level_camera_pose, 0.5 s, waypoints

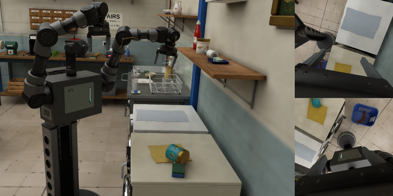R -254 195 1528, 0 100 0, -67 0 -74, 110. L 125 314 1838, -20 95 24, 98 17 14, 110. Camera 806, 1 29 96, 100 -4 0
R436549632500600500433500426110 L531578710480595524598517514110

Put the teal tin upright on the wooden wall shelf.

L533602698480596521585527454110
